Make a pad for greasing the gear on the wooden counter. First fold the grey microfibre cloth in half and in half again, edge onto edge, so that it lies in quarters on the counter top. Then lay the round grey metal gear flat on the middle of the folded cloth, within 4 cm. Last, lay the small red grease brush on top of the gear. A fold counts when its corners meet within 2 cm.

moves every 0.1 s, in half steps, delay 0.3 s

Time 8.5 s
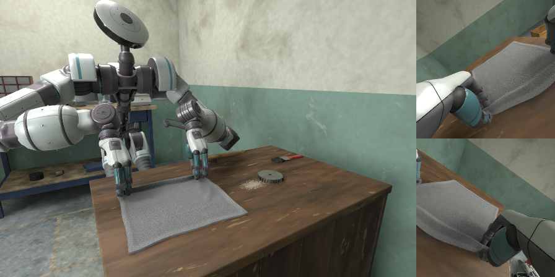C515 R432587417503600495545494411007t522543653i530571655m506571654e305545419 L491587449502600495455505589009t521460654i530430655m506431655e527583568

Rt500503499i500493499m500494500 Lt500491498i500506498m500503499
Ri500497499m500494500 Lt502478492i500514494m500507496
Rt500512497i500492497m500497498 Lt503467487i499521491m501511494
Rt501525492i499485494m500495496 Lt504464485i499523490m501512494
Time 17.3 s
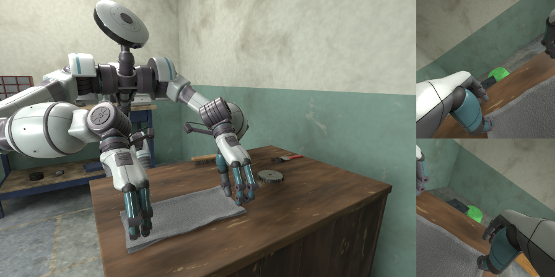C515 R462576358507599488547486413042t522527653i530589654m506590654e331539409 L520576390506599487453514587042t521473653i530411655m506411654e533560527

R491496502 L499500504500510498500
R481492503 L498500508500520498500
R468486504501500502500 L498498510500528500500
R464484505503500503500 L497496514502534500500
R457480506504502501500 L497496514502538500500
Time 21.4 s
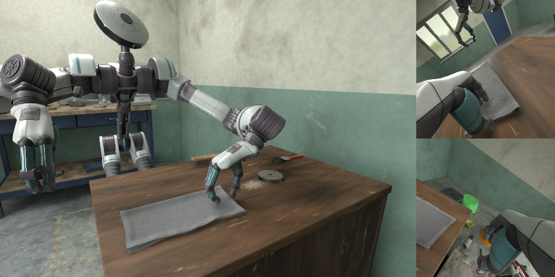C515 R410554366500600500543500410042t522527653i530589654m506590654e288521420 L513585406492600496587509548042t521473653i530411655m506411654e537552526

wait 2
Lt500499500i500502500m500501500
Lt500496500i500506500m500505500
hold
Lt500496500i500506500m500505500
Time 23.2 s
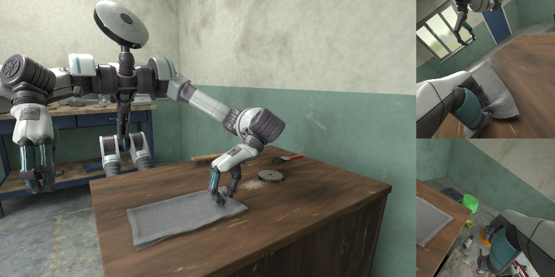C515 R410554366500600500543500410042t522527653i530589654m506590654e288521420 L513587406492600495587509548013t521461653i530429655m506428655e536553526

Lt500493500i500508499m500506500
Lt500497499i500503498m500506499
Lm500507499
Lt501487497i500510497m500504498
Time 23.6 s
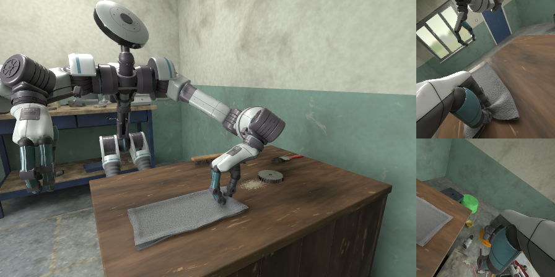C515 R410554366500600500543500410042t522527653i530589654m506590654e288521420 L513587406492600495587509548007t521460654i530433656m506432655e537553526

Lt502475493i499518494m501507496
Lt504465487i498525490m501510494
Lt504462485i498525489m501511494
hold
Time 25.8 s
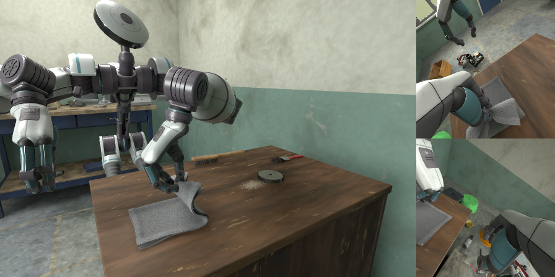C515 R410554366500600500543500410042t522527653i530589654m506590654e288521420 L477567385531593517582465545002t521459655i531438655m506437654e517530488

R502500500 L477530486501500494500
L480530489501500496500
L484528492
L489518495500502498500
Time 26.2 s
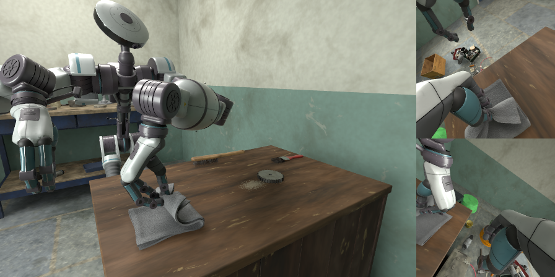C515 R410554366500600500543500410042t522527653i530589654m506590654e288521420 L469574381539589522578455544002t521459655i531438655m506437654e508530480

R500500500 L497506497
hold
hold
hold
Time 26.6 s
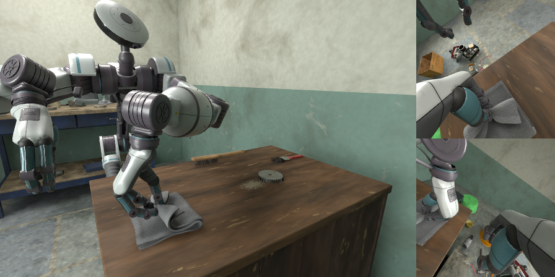C515 R410554366500600500543500410042t522527653i530589654m506590654e288521420 L466580379541588523577453543002t521459655i531438655m506437654e504532478

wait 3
L489504503
L478508507
L480506505
hold
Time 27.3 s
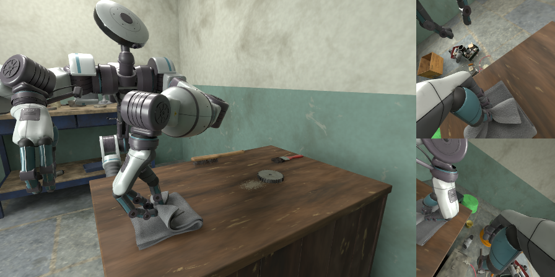C515 R410554366500600500543500410042t522527653i530589654m506590654e288521420 L466580379541588522577453543002t521459655i531438655m506437654e504531478

L500500500
hold
hold
hold
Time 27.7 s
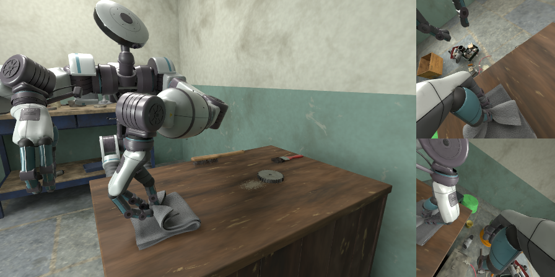C515 R410554366500600500543500410042t522527653i530589654m506590654e288521420 L463581380541588522577453543002t521459655i531438655m506437654e503532478

Lt504463486i497520491m500508496
Lt502479492i498505497m500497499
L500498500t501502497i499484500m500487499
Lt500514499i499475500m501481501
Lt501518499i499477499m500483500
Lt500516500i499482499m500483501
Lt500506500i500494499m500491500
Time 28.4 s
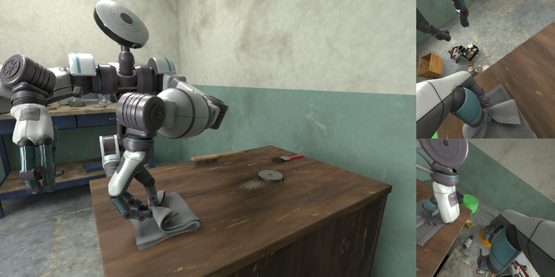C515 R410554366500600500543500410042t522527653i530589654m506590654e288521420 L463581380541588522577453543005t520458654i530433655m506432653e503532478

Lt500500501i500499500
Lt500498500
hold
hold
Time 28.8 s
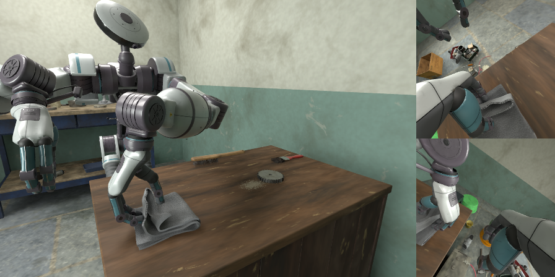C515 R410554366500600500543500410042t522527653i530589654m506590654e288521420 L463580380541588522577453543045t521475653i529409654m506411654e503532478

hold
hold
hold
hold
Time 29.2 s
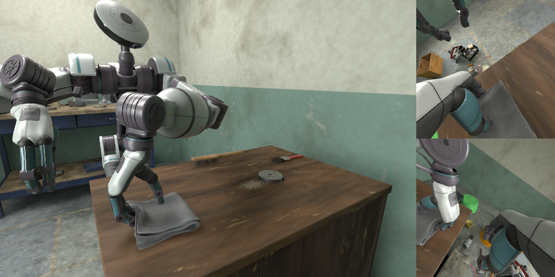C515 R410554366500600500543500410042t522527653i530589654m506590654e288521420 L463580380541588522577453543042t521473653i530411654m506410654e503532478

hold
hold
L500494500500500502500t500502500i500499500m500499500
L495472497496500509500t500505500i500495500m500496500
L489448493489500518500t500508500i500492500m500492500e518492509
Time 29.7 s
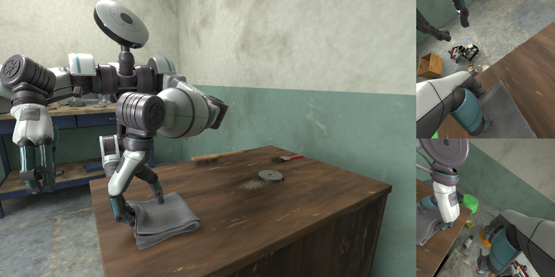C515 R410554366500600500543500410042t522527653i530589654m506590654e288521420 L463580380541588522577453543042t521473653i530411654m506410654e503532478

L487432495485500525500t500511500i500490500m500490500e527492515
L494434500485498525500t500512500i500489500m500489500
L517452515487486519500t500512500i500489500m500489500
L544474531491472512500t500512500i500489500m500489500
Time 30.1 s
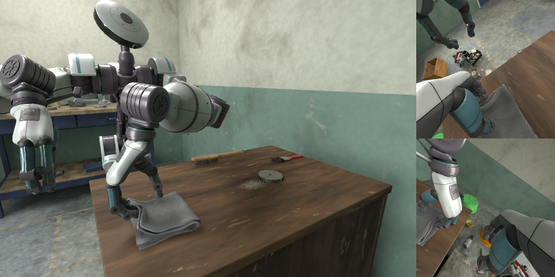C515 R410554366500600500543500410042t522527653i530589654m506590654e288521420 L461574379534592518581462545053t521478653i530405654m506405654e505532479

L568492548492464506500t500512500i500489500m500489500
L579500557493462502500t500512500i500489500m500488500
L584504558494460500500t500512500i500489500m500488500e575518587
L583504558494460500500t500511500i500490500m500488500
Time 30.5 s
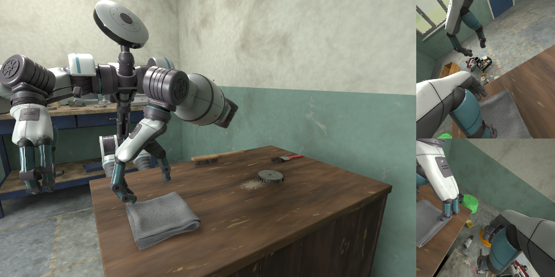C515 R410554366500600500543500410042t522527653i530589654m506590654e288521420 L465565382521597513578476558081t521493653i530391655m506391654e514533486

L583502558493460502500t500510499i500493500m500489500
L582504560493462502500t501508499i500495500m500492500
L584504560494462500500i500494499m500495500
L582504560494460500500
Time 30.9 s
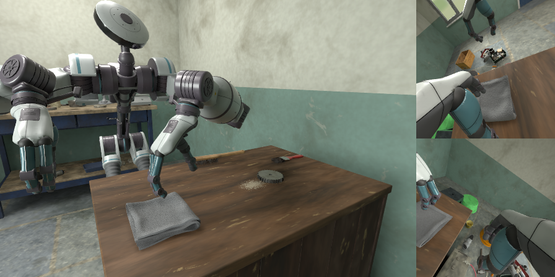C515 R410554366500600500543500410042t522527653i530589654m506590654e288521420 L482565394516598513559480578111t521508653i530377655m506376654e529537503

L581502557493460502500e544502589
L581504557495462503500
L583502558494462500500
L582506560494460500500
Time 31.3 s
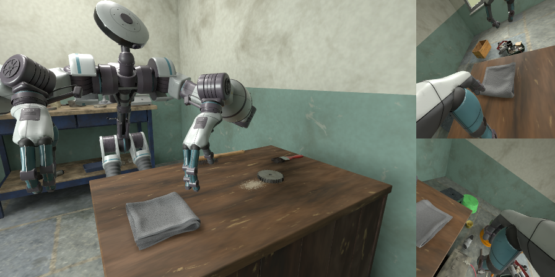C515 R410554366500600500543500410042t522527653i530589654m506590654e288521420 L499566406511599511535485593119t522514652i530370654m506370654e540541522

L582502560494460500500
L582502560494460500500
L581502557494462500500
L583504558493462502500e519488583
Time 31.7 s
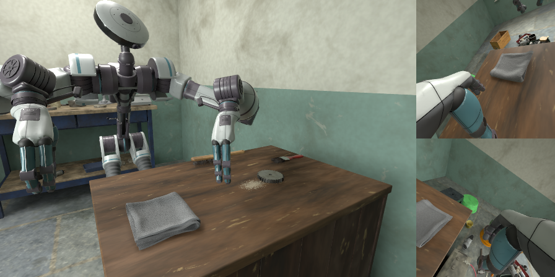C515 R410554366500600500543500410042t522527653i530589654m506590654e288521420 L516566418507599509508491599119t522514652i530370654m506370654e548542541

L582504560493460502500
L582504560494460500500
L578504559494462500500
L581502557494462500500
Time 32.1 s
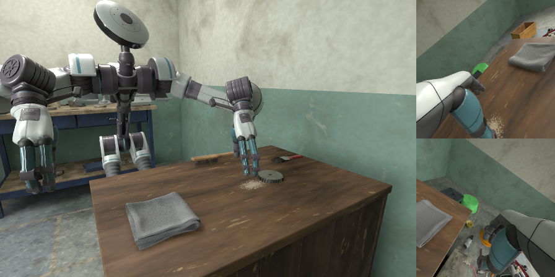C515 R410554366500600500543500410042t522527653i530589654m506590654e288521420 L533567430504600505480496598119t522514652i530370654m506370654e552541558

R500500500 L581504557494460500500
L575508554496462501500e504480559
L557524543496472501500
L538540528498482500500
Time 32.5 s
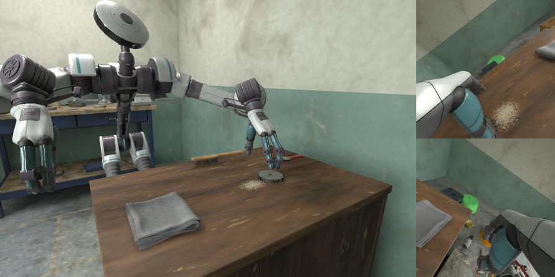C515 R410554366500600500543500410042t522527653i530589654m506590654e288521420 L550567441501600501454500589119t522514652i530370653m506370654e554539574

L517552513
L507550504
L500532500
L498512500
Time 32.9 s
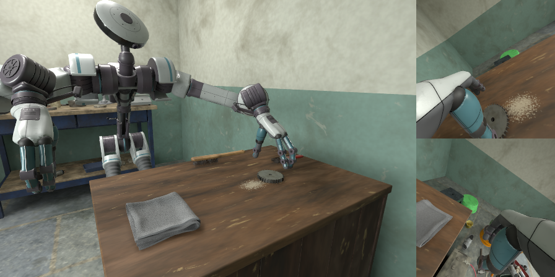C515 R410554366500600500543500410042t522527653i530589654m506590654e288521420 L560573449501600498438502579119t522514652i530370653m506370654e554537584

hold
hold
L500520506
L499540512
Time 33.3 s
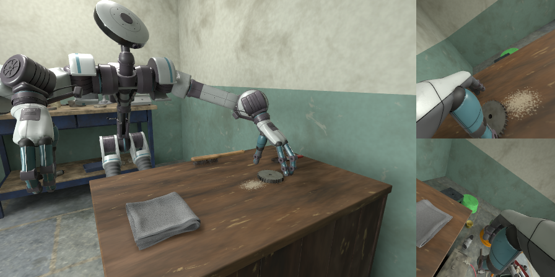C515 R410554366500600500543500410042t522527653i530589654m506590654e288521420 L561578449501600499438502579119t522514652i530370653m506370654e554539586

L499544514
L498532508
L501526504
L500524500
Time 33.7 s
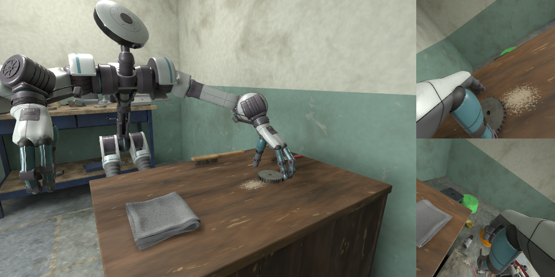C515 R410554366500600500543500410042t522527653i530589654m506590654e288521420 L561584451501600499438502579119t522514652i530370653m506370654e553539587

L500514500
hold
hold
hold
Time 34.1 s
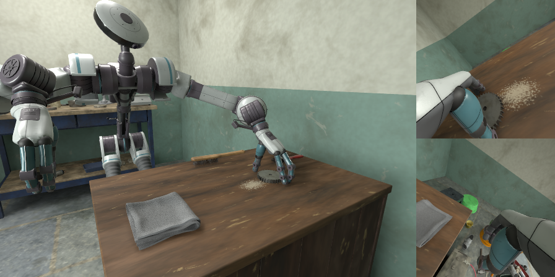C515 R410554366500600500543500410042t522527653i530589654m506590654e288521420 L561588451502600498438502579119t522514652i530370653m505370654e552541589

Lt499492501i500503501m500504500
Lt500490501i500505501m500506500
hold
Lt500491501i500505500m500507501
Lt500491501i500505500m500507501
Lt500492501i500505500
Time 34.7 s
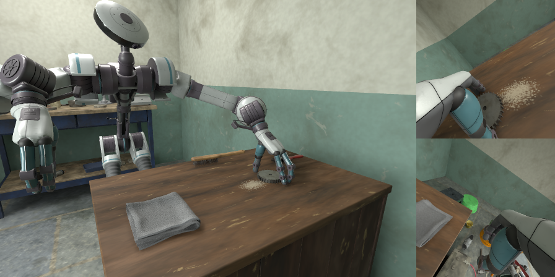C515 R410554366500600500543500410042t522527653i530589654m506590654e288521420 L561588452502600498438503579118t521510652i530373654m506371654e552541589

Lt500493501i500505500m500506501
Lt500492501i500505500m500506501
Li500505500m500506500
Li501500500
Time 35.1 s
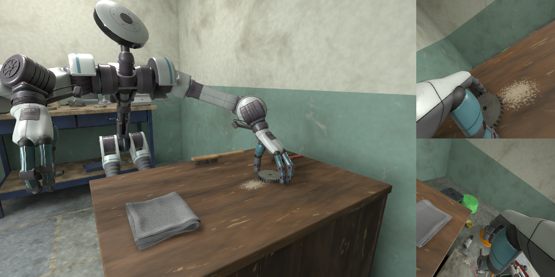C515 R410554366500600500543500410042t522527653i530589654m506590654e288521420 L561588452501600498438502579105t521503653i530381655m506376654e552541589

Li500499500m500505500
Lm500506500
Lt500494500
Lm500506500
Lt500494500m500506501
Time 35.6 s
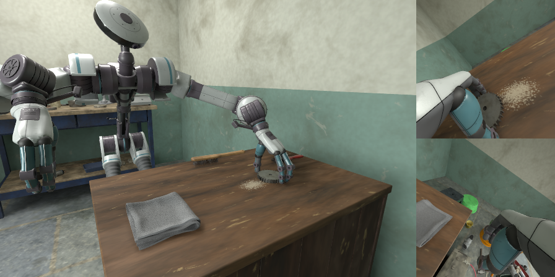C515 R410554366500600500543500410042t522527653i530589654m506590654e288521420 L561588452501600499438502579100t521501653i530382654m506380654e552541588

Lt500493501m500506501
Lt500492501m500501501
L500510500
Lt500494500
Lt501494501i500504501m500502500
Lt501481501i500512501m500507500
Lt502469499i500520501m500511500
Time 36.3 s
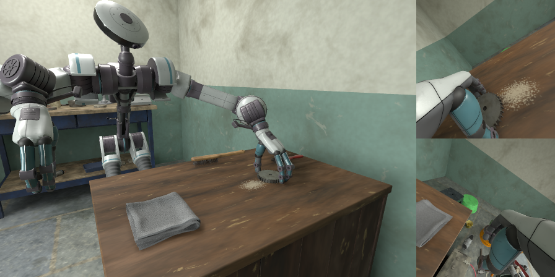C515 R410554366500600500543500410042t522527653i530589654m506590654e288521420 L561588452501600499438502579095t521498653i530382655m506383654e552541588

Lt502465498i500521501m500512500
Lt502465498m500512500
Li499521500
Lt502465497
hold
L500496500
L500470500
L500442498e509476498
L497420497
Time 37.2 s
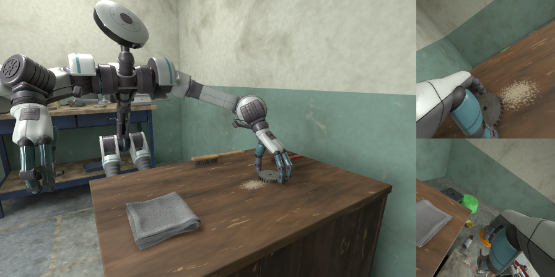C515 R410554366500600500543500410042t522527653i530589654m506590654e288521420 L560588452501600499438501579091t521496653i530385655m505385654e552541588

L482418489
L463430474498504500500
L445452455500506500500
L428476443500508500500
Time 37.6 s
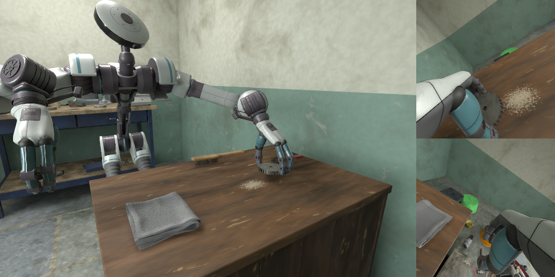C515 R410554366500600500543500410042t522527653i530589654m506590654e288521420 L560577451501600499438502579090t521495653i530385655m505385655e554538588

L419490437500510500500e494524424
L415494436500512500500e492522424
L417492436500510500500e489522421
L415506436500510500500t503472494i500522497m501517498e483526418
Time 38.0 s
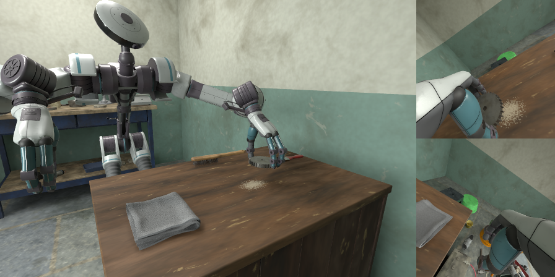C515 R411554366500600500543500410042t522527653i530589654m506590654e288521420 L548570442501600498442502581090t521495653i530384655m505385655e554540578

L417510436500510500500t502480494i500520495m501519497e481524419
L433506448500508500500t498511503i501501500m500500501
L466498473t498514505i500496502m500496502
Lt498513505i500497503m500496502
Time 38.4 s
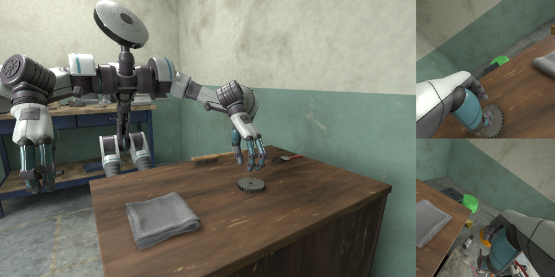C515 R410554366500600500543500410042t522527653i530589654m506590654e288521420 L531569429501600498448502585029t523457649i529412654m506402654e551544561

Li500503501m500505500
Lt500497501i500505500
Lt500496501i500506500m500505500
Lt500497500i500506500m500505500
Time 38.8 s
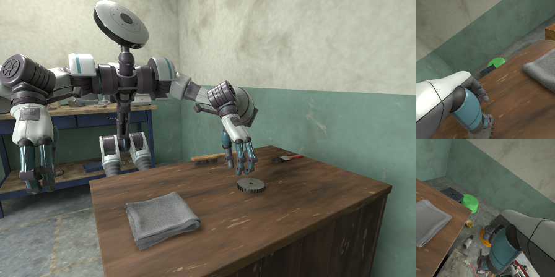C515 R410554366500600500543500410042t522527653i530589654m506590654e288521420 L524569424501600498450502587037t521466653i529414655m506404655e549547552

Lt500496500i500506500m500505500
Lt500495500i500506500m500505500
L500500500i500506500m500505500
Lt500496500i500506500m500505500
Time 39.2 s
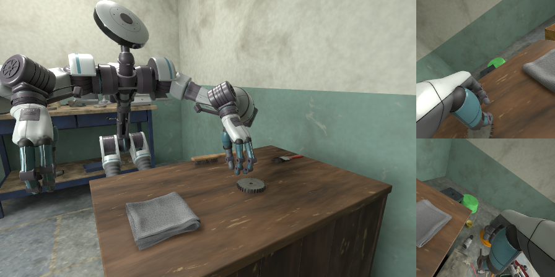C515 R410554366500600500543500410042t522527653i530589654m506590654e288521420 L524569424501600498450502587026t522462654i530421655m506410655e549547553

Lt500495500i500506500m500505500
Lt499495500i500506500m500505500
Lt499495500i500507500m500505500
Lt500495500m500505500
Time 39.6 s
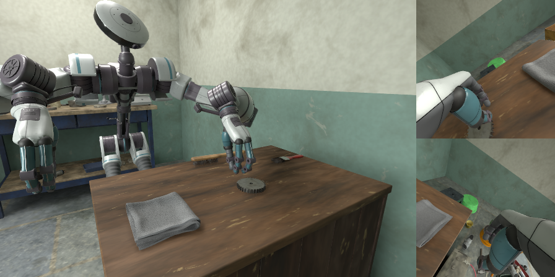C515 R410554366500600500543500410042t522527653i530589654m506590654e288521420 L524569424501600498450502587015t522457654i530428655m506417655e549547553

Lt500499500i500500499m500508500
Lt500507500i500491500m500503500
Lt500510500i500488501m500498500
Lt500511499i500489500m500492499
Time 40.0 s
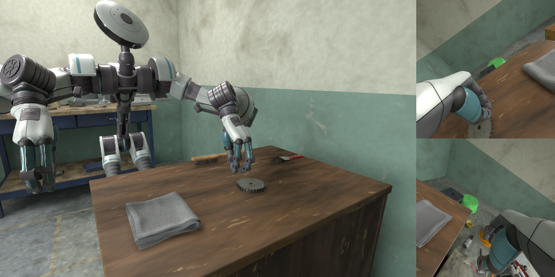C515 R410554366500600500543500410042t522527653i530589654m506590654e288521420 L524569424501600498450502587003t521452654i530434655m506423655e549547553

Lt500513500i500487500m500489500
Lt500513500i500486500m500489500
Lt500514500i500488499m500488500
Lt500513500i500488499m500489500
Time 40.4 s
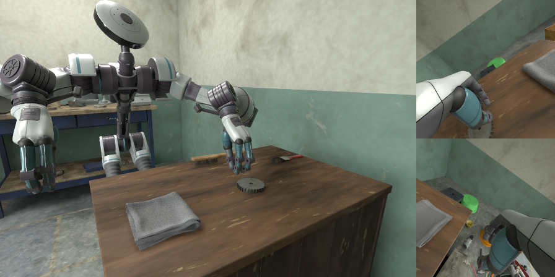C515 R410554366500600500543500410042t522527653i530589654m506590654e288521420 L524569424501600498450502587019t521461653i530423655m506421654e549547553

Lt500512499i500489499m500488500
Lt500512500i500488500m500489500
Lt500512500i500488500m500489500
Lt500512500i500488500m500489500
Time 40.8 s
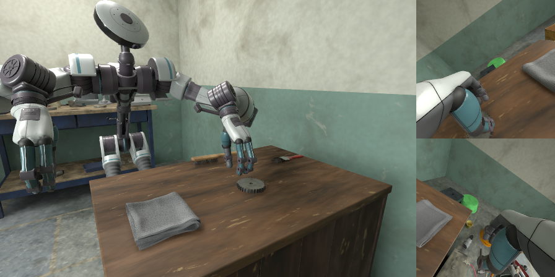C515 R410554366500600500543500410042t522527653i530589654m506590654e288521420 L524569424501600498450502587050t521477653i530407654m506406654e549547553

Lt500511500i500488500m500489500
Lt500511500i500489500m500488500
Lt501510500i500489500m500488500
Lt501510500i500489500m500488500
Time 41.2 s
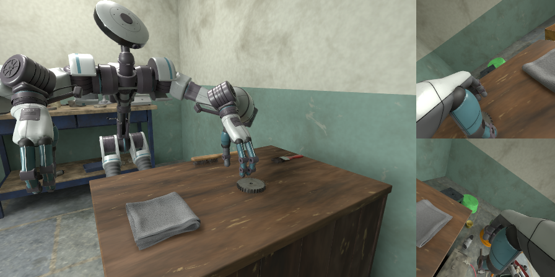C515 R410554366500600500543500410042t522527653i530589654m506590654e288521420 L524569424501600498450502587079t521492653i530392654m506393654e549547553

Lt501509500i500493501m500489500
Lt500510499i500491499m500490500
Lt500508499
hold
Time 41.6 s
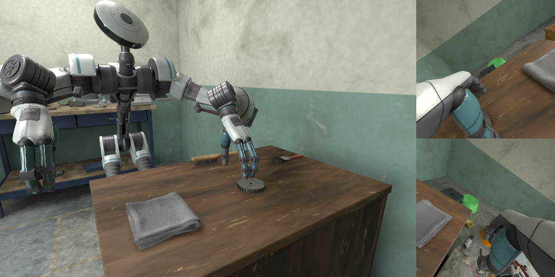C515 R410554366500600500543500410042t522527653i530589654m506590654e288521420 L524569424501600498450502587107t522505653i530377655m506378655e549547553

hold
L521514514
L543530527
L561542538
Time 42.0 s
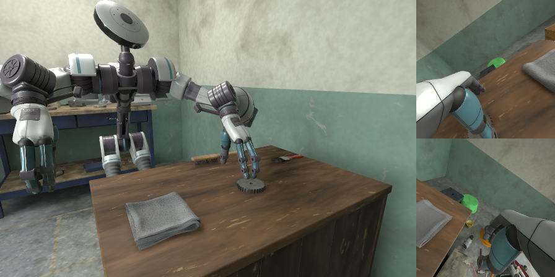C515 R410554366500600500543500410042t522527653i530589654m506590654e288521420 L524569424501600498450502587119t522514652i530373654m506370655e549547553

L561544538500498500500
L548550531
L530552520
L516546510e499504520
